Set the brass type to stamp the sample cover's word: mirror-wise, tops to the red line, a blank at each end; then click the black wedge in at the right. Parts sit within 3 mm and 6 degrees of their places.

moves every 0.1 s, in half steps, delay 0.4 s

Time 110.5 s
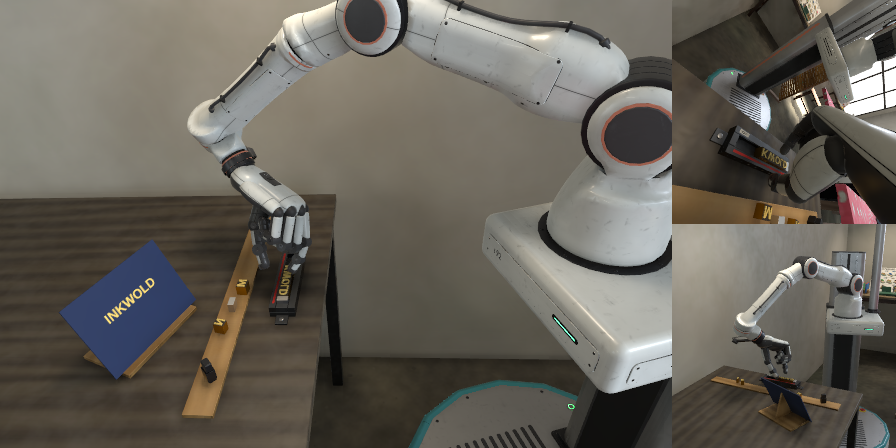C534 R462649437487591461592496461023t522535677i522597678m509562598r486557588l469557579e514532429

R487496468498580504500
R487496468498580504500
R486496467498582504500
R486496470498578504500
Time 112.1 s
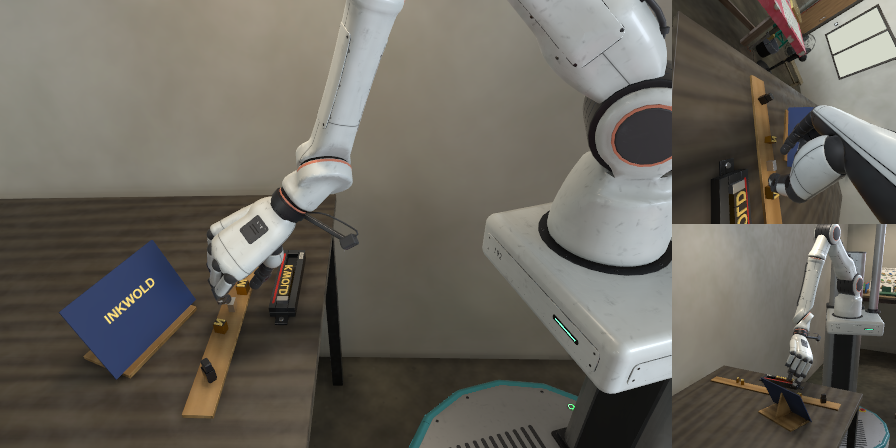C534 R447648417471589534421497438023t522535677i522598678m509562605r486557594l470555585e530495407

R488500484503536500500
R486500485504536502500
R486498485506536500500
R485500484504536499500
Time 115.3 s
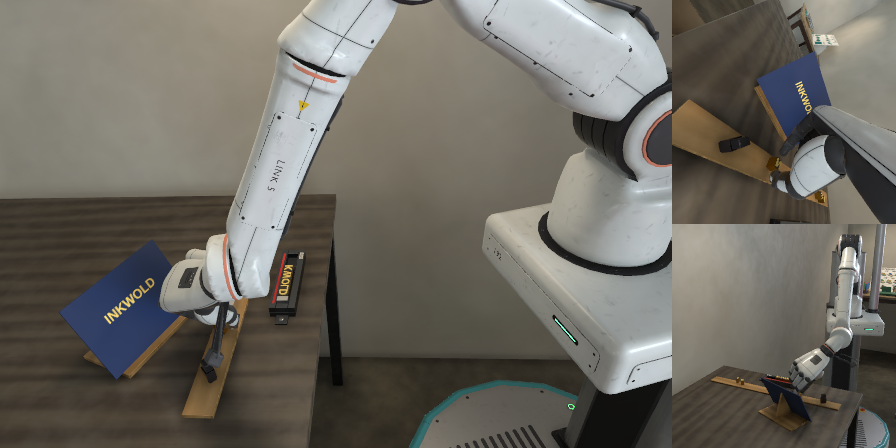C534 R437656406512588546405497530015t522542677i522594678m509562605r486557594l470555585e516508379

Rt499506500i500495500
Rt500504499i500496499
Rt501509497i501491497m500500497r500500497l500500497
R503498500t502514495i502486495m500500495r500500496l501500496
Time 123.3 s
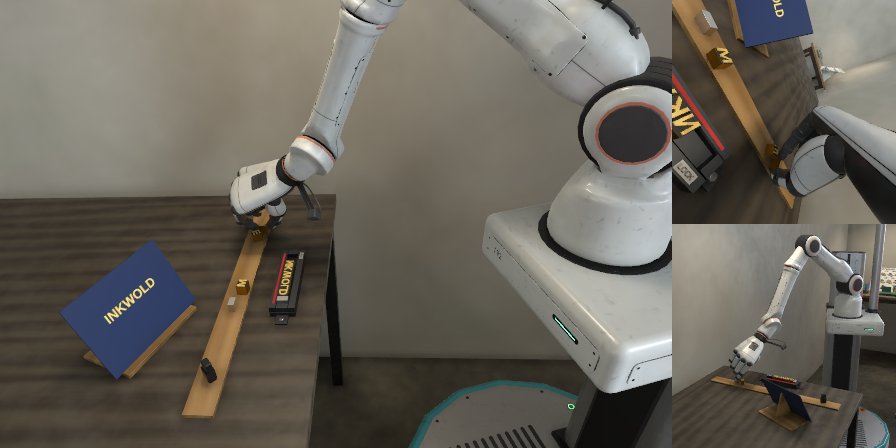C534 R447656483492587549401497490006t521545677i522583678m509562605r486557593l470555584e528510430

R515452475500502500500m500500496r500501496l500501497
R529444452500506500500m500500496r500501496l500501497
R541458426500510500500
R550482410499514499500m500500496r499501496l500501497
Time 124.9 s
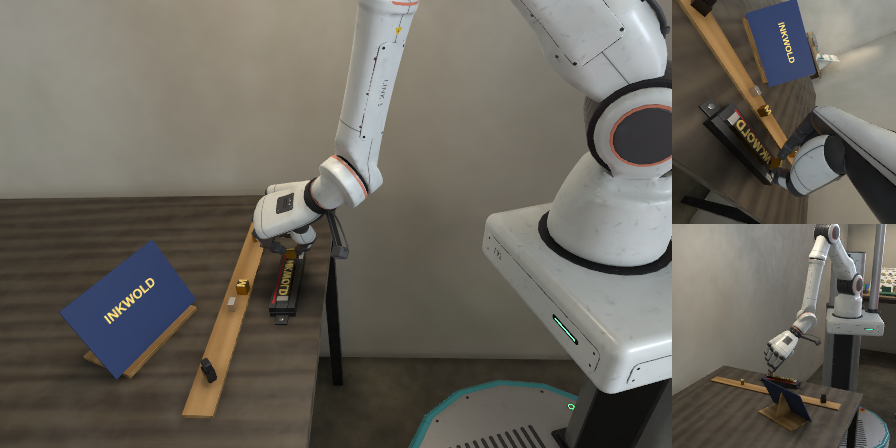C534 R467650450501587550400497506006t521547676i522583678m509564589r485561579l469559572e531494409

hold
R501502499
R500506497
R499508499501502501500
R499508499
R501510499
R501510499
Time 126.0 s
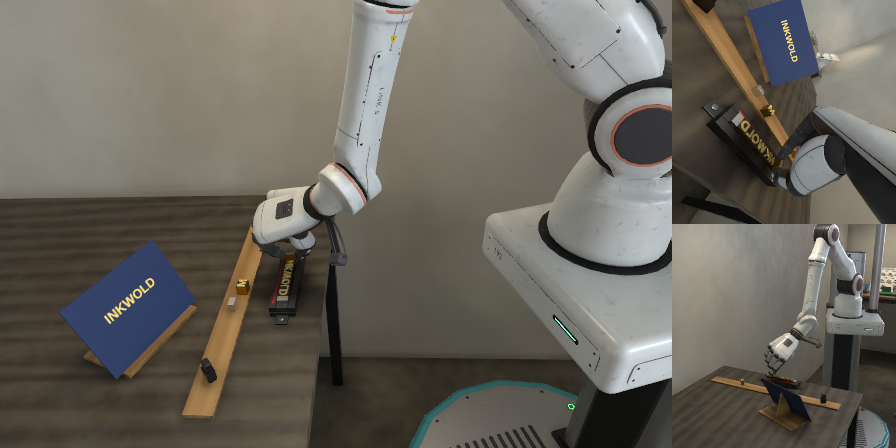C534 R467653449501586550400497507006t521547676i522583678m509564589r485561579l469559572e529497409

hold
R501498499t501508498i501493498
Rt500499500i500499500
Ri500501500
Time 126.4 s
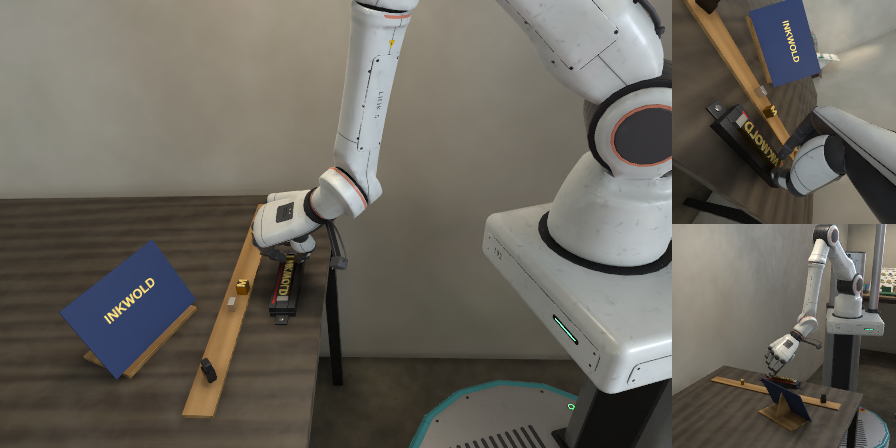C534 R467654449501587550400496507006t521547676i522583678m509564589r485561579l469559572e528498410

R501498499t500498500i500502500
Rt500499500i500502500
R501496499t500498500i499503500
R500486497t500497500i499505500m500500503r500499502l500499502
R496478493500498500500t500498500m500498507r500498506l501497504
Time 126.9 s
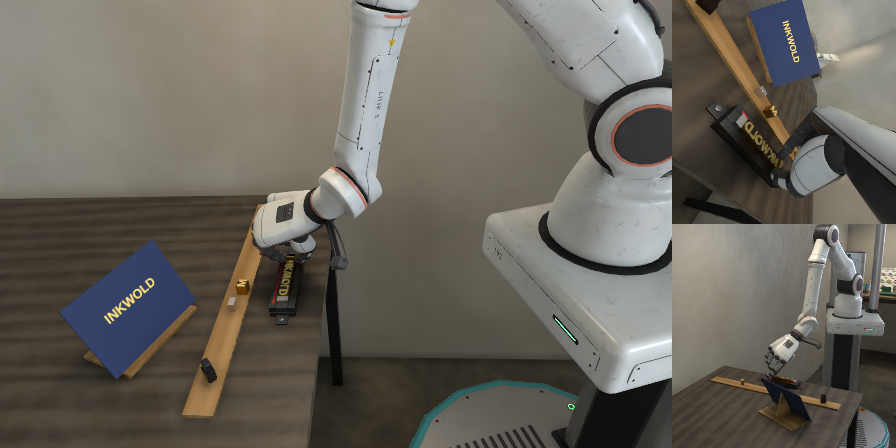C534 R467654448500587550400496507009t521545677i522585678m509564589r485561579l469559572e528498410

R485476481500486500500m500496508r501495507l501497508
R476478471499472499500m500500507r500498508l501499505
R476484468497464500500m500501506r500500505l501500503
R480492472496458501500m500501506r500501505l501500502
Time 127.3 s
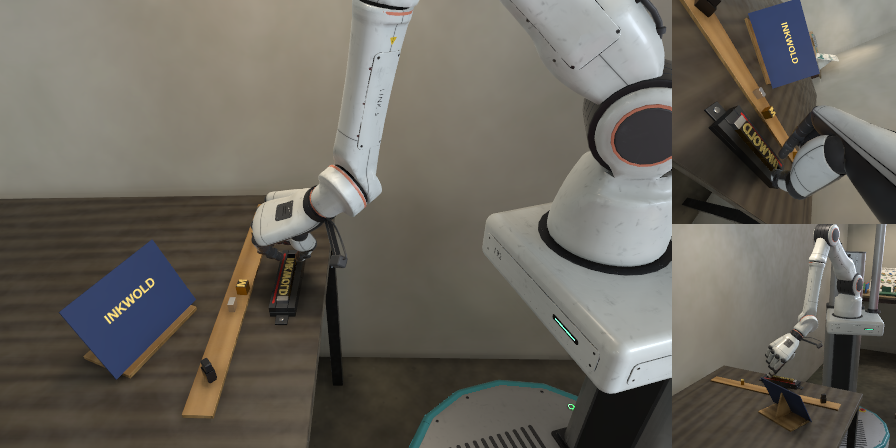C534 R466652448500587550400496507013t521542677i522589678m509564590r485560581l468559573e529497409

R484498477494456500500m499500503r500500503l500500502
R485498481494456500500m499500503r500500503l500500502
R486498483494458500500m499500503r500500502l500500502
R486498483494460500500m500500503l501500502
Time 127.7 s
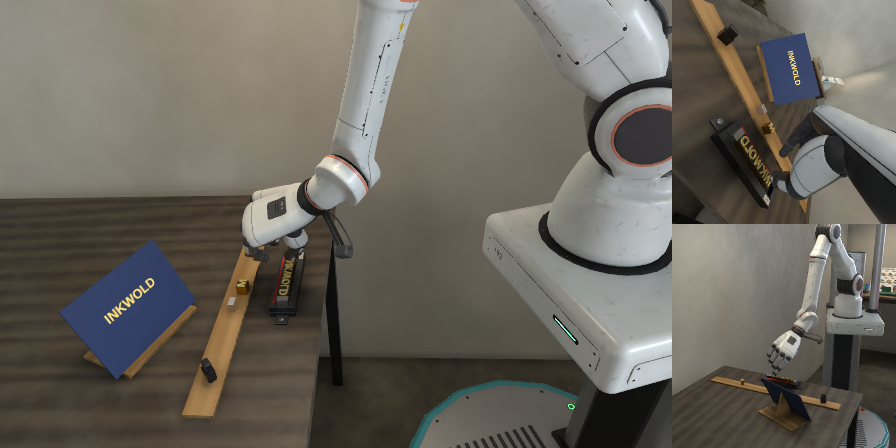C534 R461648442490587548401497486014t521542677i522591678m509562599r486558589l469557580e532494408

R486500483496458498500m500500503
R488500484494458497500l501499501
R486500485494456497500l501499501
R484498482494454497500m499500500
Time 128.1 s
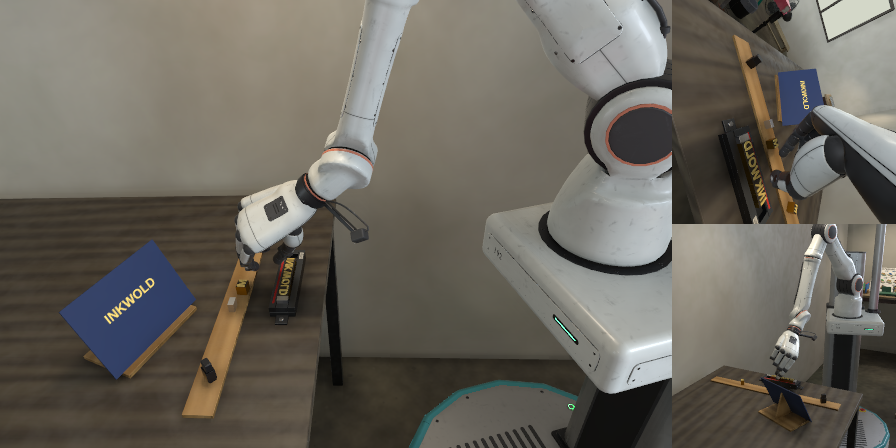C534 R456648437477588541411497455013t521542677i522591679m509562604r486558593l469556583e534494413

R482500481494450497500i501500500l500500501
R480500478494444497500
R474500475496440496500
R471502472497438494500
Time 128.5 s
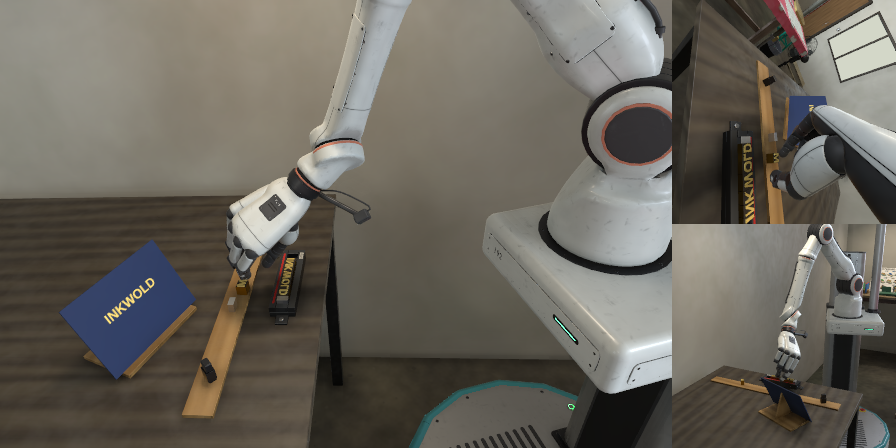C534 R452648433467589531429498429013t521542677i522591679m509562606r486558593l470556584e534496418

R474506472497446494500
R478508477497460494500
R484510482499474496500
R491510487499486499500m499500500
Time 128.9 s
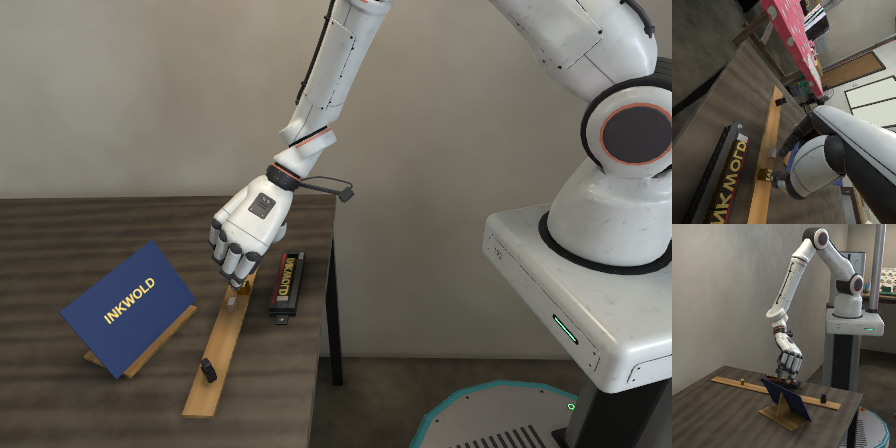C534 R446648427459591513466498406013t521542677i523591679m508562606r486558593l470556585e530501423

hold
R501500499
Ri500500499m499500500
hold
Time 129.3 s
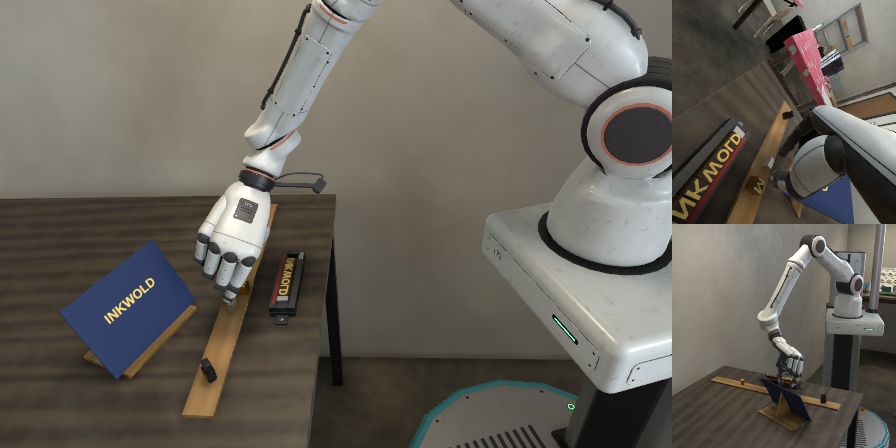C534 R442650422461592501492498400013t521542677i523591679m508562606r486558593l470556585e524509424

Ri501500500m498500500
hold
Ri501501501
Rm499500500
Rm498500500
Ri500501500
R501500499i501501500
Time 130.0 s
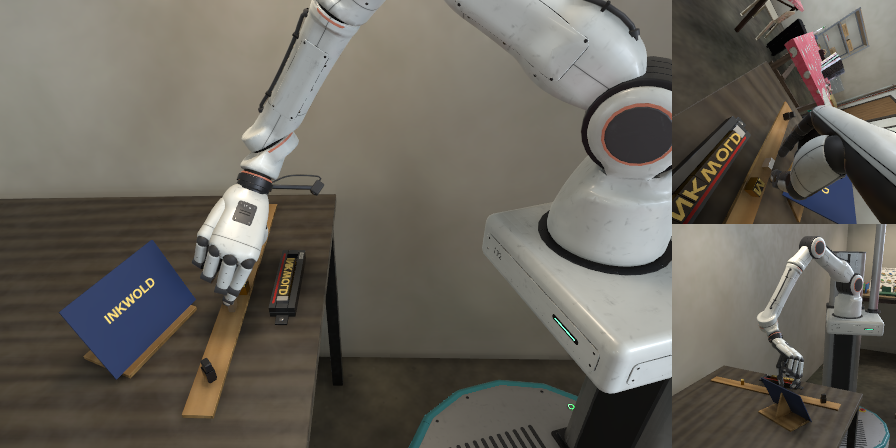C534 R442651421461592500493497400013t521542677i525589678m506562606r486558593l470556585e523511424

R501510499m498500499
R502522496i501501500
R502524496m498499499
R501520499i501502500m498499500
Ri501502500m498499500
R504502499i501502500m497500500
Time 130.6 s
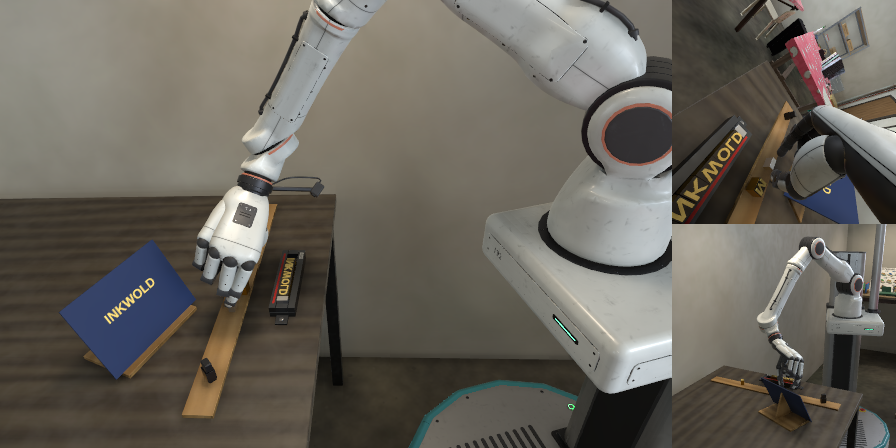C534 R442653421461592500493497400013t521542677i527589678m504562606r486558593l470556585e522512424

hold
hold
Rt500503500i499503500m499500500
Rt500506500i499501500r500499500
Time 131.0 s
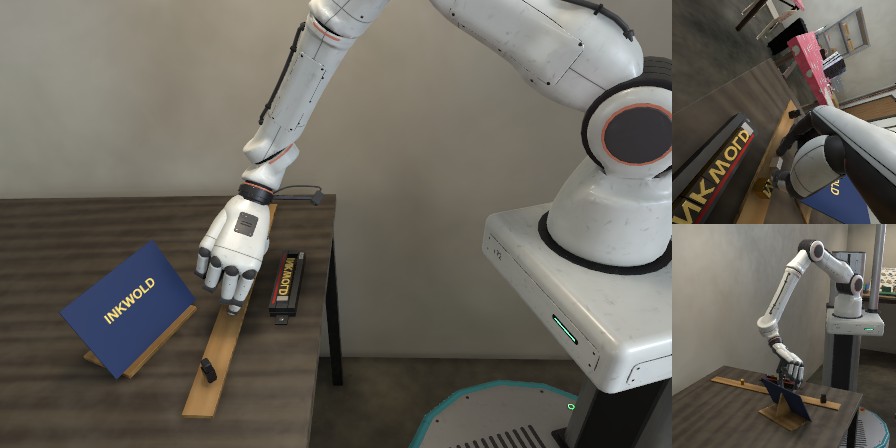C534 R441656421461592500493497400013t521542677i529589678m502562606r486558593l470556585e521515425

hold
Rt500505500i499501500
Rt500505500
Rt500505500
Rt500505500i497506500m501500499
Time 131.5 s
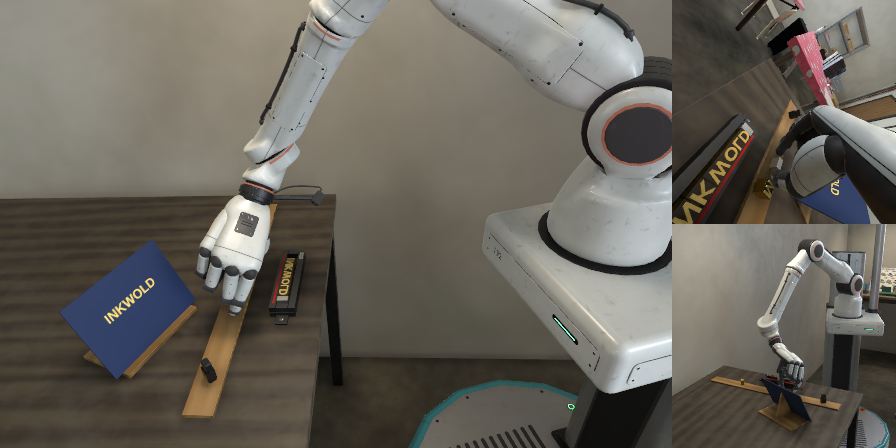C534 R442657421461592500493497400011t521544677i530590678m501562606r486558594l470556585e521515425

Rt501502499i497503500m502500499
Rt501506497i497496498m503500497r500500497l501500497
Rt501511496i498488497m503499495r500500496l501500496
Rt501512496i498487497m503499495r500500496
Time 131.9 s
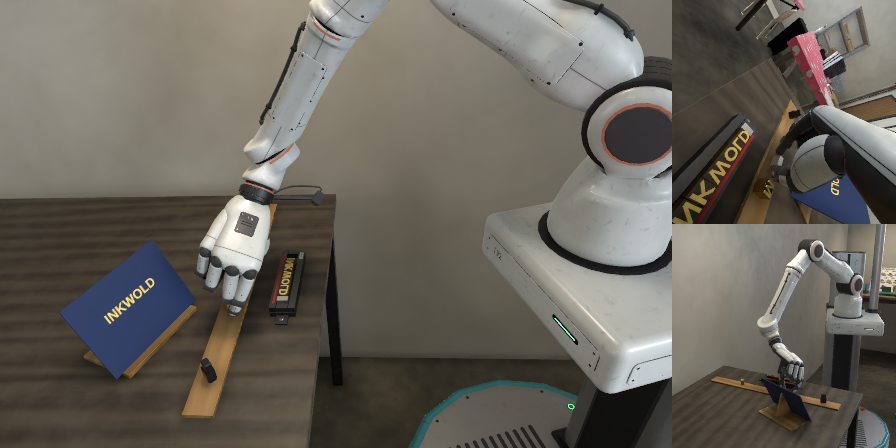C534 R442657421461592500493497400005t521550677i530590678m501562606r486557594l470556585e521515425

Rm502500495r500500496l501501496
Rm502500495r500500496
Ri499490497m501500496r500501496l501501497
Rm501500496r500501496l500501497
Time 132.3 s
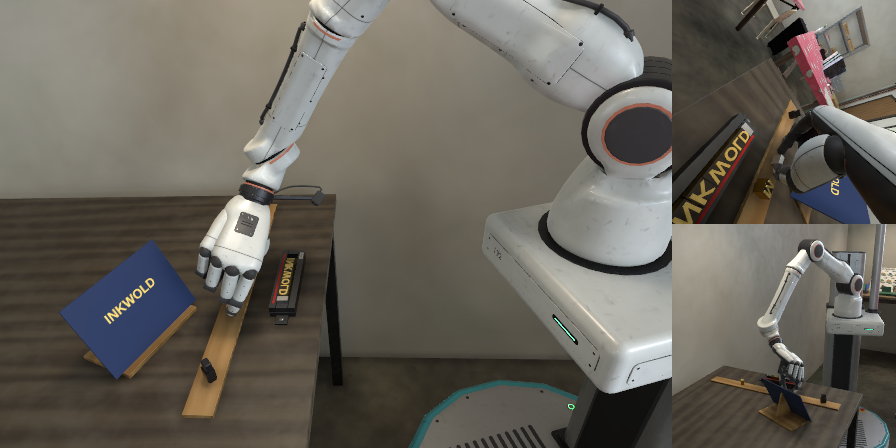C534 R442657421461592500493497400001t521554675i527592677m505561603r486557591l470556582e521515425

Rm501500496r500501496l500501497
Rm501500496r500501496l500501497
Ri500489497m501501497r500501497l500501497
hold
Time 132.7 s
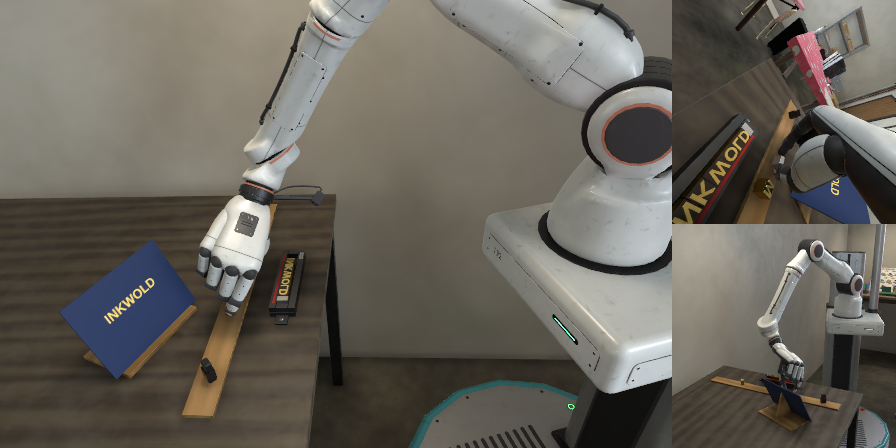C534 R442657421461592500493497400001t520554675i525591677m507561596r486557586l470557578e521515425

R501496499m501502498r499502498l500501498
R500484500
R503472500500504500500
R507462504500520500500t501511496m500501499r500502499
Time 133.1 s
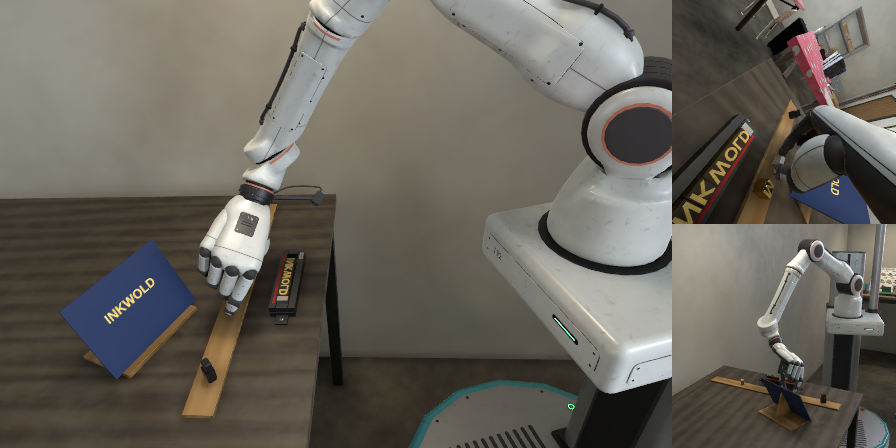C534 R442657421461592500493497400001t520554675i524591677m508561592r486558582l470558574e521515425

R510460507500538500500
R518466513500558500500
R523474519501570501500
R527482524501570501500
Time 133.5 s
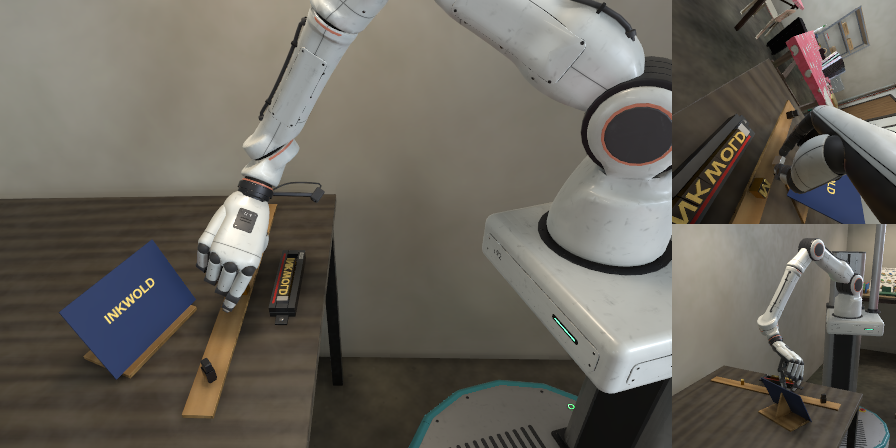C534 R442654421461592501492497400002t520554675i523591677m509563590r486560580l469559573e522512424

R527488526501564501500
R526494528501558501500
R526496528500554500500
R524498529501550499500
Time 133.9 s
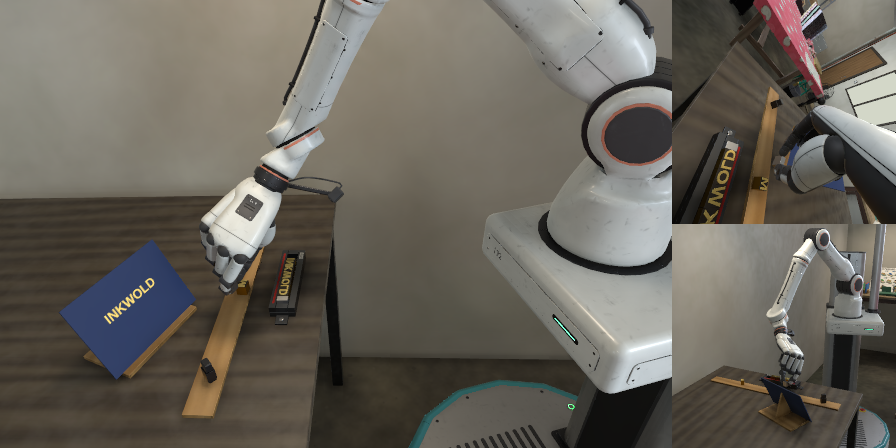C534 R445647425464592516453497412002t519554675i523591677m509564589r486561580l469559572e530500420

R524498529503546500500
R527498532503544500500t501511497
R528500536503546500500
R532500544503546500500
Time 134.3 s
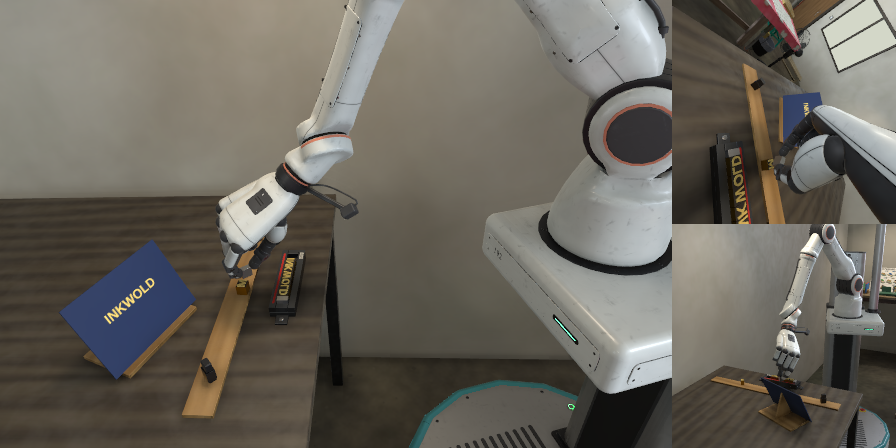C534 R451645432475592529418496442002t519554675i523591677m509564589r486561580l469559572e535494415

R538500549504546499500
R539506551504540499500
R538514547504530499500
R527518532504518499500
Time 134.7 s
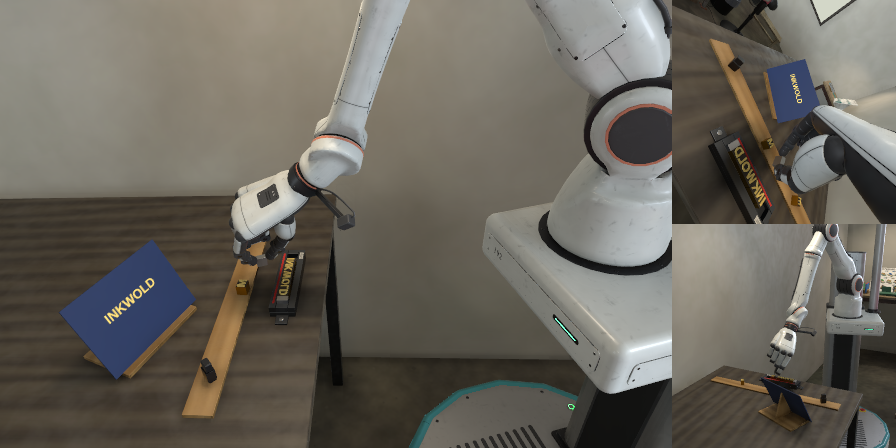C534 R457645440487593536403497474002t518554675i523591677m509564589r486561580l469559572e536491412

R512518516
R503512506
hold
hold
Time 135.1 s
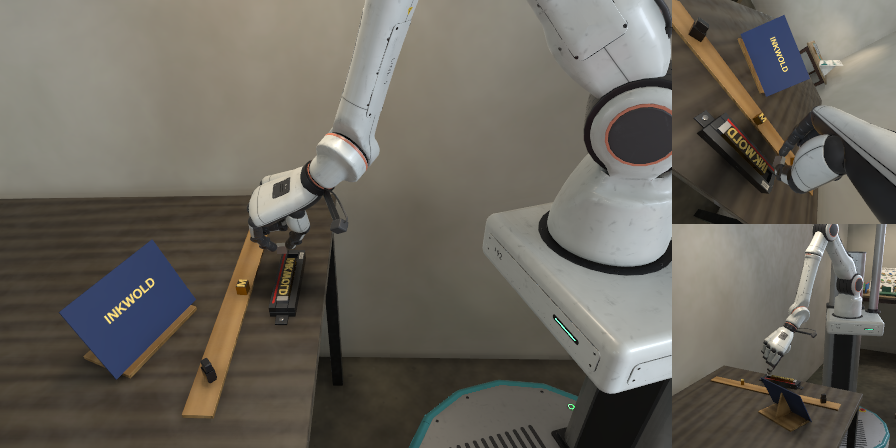C534 R466647450499592538400497504002t518554675i523591677m509564589r486561580l469559572e536491413

hold
hold
hold
Rt501511497i501488497
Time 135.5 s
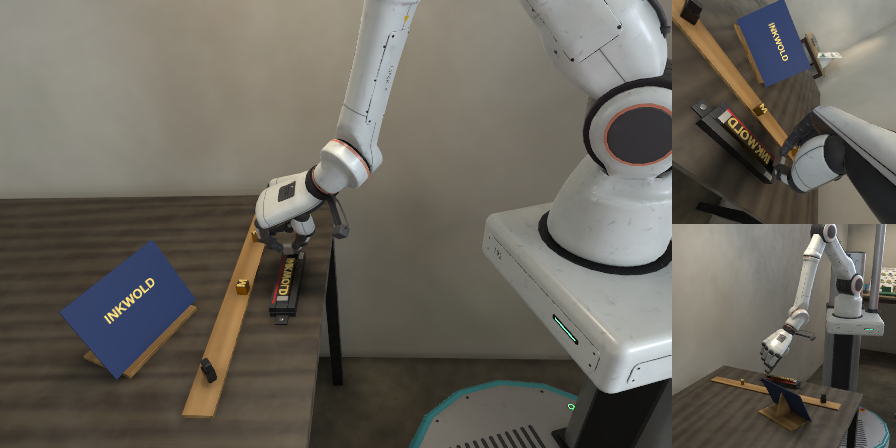C534 R467650453500592539400498506002t518554675i523591677m509564589r486561580l469559572e535493414

hold
hold
hold
hold
R504500499499500501500
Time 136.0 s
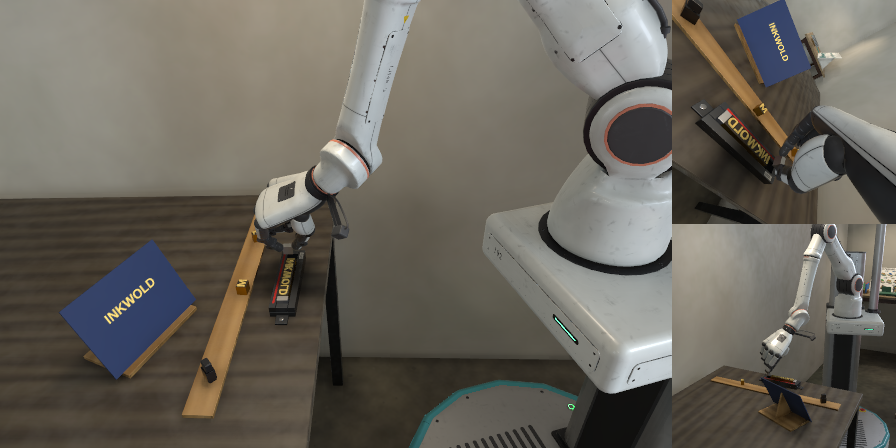C534 R467650453500592540400498506002t517554675i523591677m509564589r486561580l469559572e535493414

R507504496497500503500
R510506496498500504500
R510506496498498504500
R506506495497498503500
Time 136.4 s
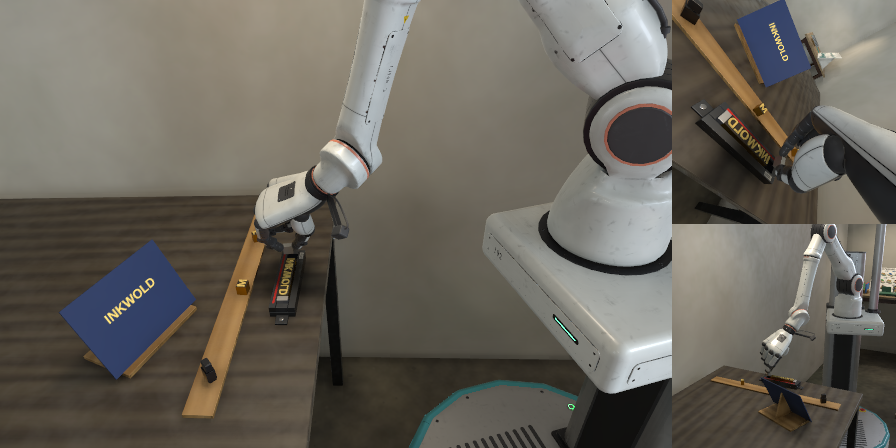C534 R467650453500592539400497506002t517554676i523591677m509564589r486561580l469559572e535493414

R503506494
R502508496
R503510497
R503508497
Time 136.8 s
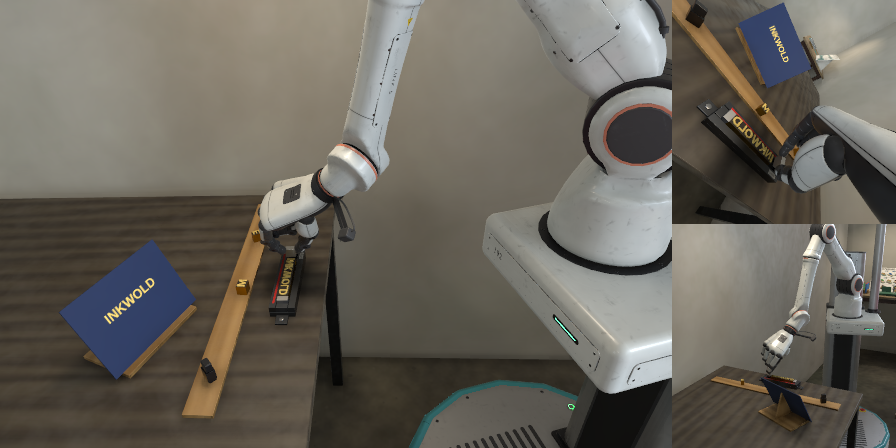C534 R469651452497593538400495505002t517554676i523591677m509564589r486561580l469559572e534494415

R502504496
R500502494
hold
hold
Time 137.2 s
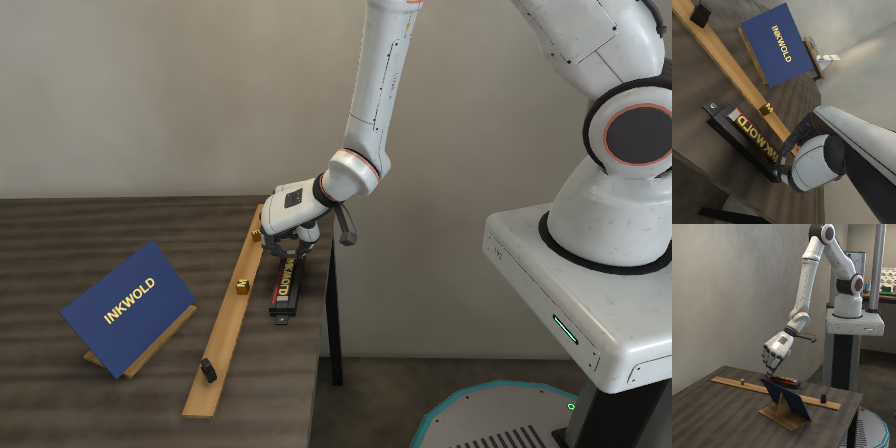C534 R469654451497593537400495505002t517554676i523591677m509564589r486561580l469559572e533495416

hold
R501498499t501506498i500494499
Rt499500500i500499500
Rt500499500i500501500
Rt500498500i500501500
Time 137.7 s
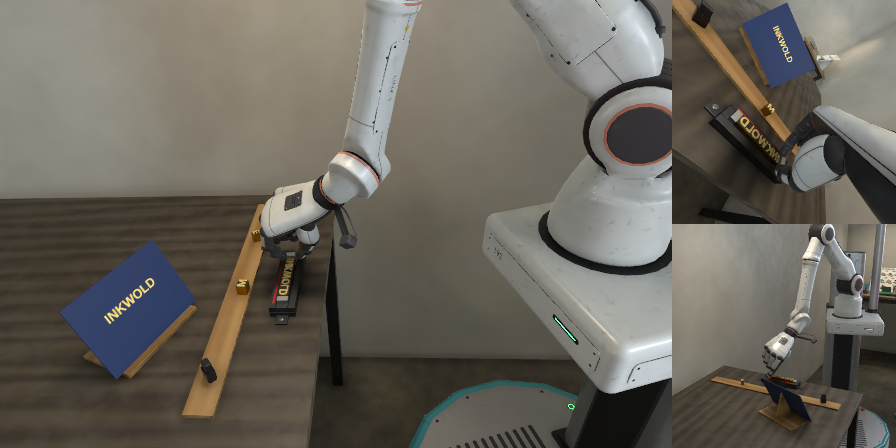C534 R469654450497593537400495506002t516554676i523591677m509564589r486561580l469559572e532496416

R501498499t501498500i501502500
R501496499t500497500i500503500
R501486499t502488500i499509500m500499506r500497504l501498504
R500472494500502500500t504486500i499507500m500499508r500496505l500498504
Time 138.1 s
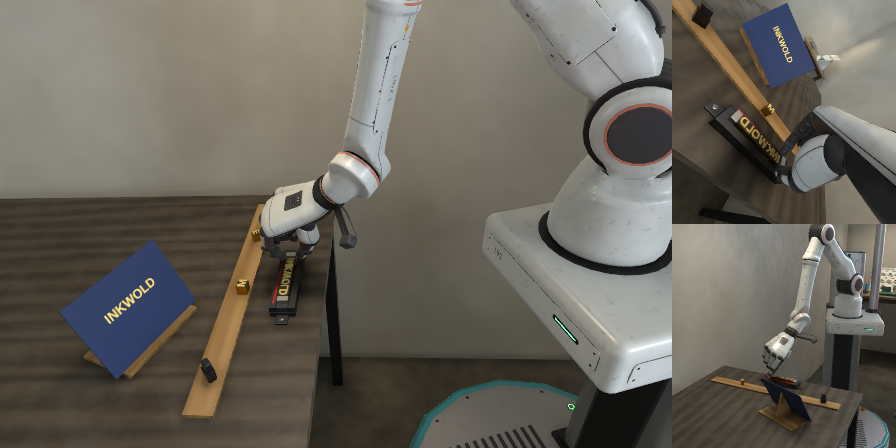C534 R469654450497593537400495505004t516552676i523592678m509564589r486561580l469559572e532496416

R490460474500506500500i499504500m500499508r500497509l501497508
R479458451501512499500t503494501i500499501m499500509r500499505
R471470437504516499500i499497501m499499508r500500504l501500505
R470486432504520499500i500497500m500500503r500500503l500500502
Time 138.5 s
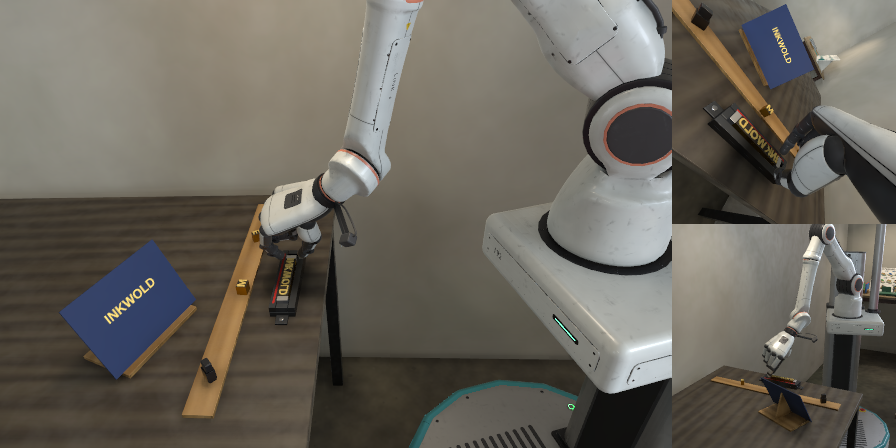C534 R469652450497593537400495506014t517545676i522598678m509563592r486559582l469558574e533495416

R468494434503522497500m500500503l500500503
R470496435501522499500r500500503
R473500438503522497500r500500503l501500502
R473500438504524499500
